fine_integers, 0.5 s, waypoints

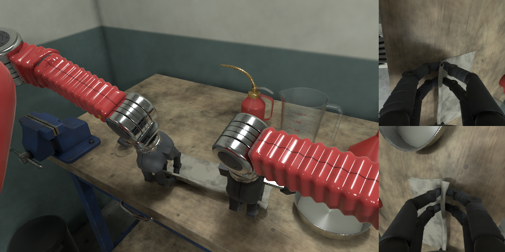R 506 -114 29, 37 4 -93, -92 -11 -38, 0, tips 18 -6 146, 18 10 146, -18 10 146, -18 -6 147. L 480 97 29, 37 4 -93, 92 11 38, 1, tips 18 7 147, 18 -10 146, -18 -9 147, -18 7 147. Camera 101 -254 508, 68 49 -55, 55 -83 -6
50571,-11388,2918,-21212,18745,-3679,0,1838,-563,14649,1842,1034,14606,-1842,1002,14631,-1842,-649,14677,47997,9667,2875,18915,21367,4155,88,1838,651,14707,1842,-1037,14629,-1842,-911,14674,-1842,706,14712

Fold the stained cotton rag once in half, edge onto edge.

48451,-11682,3889,-21418,18950,-3354,6673,1839,-4068,14689,1842,4117,14616,-1842,4091,14626,-1842,-4095,14665,45900,9458,3852,19123,21598,3787,6640,1838,4151,14607,1842,-4106,14617,-1842,-4111,14678,-1842,4100,14642
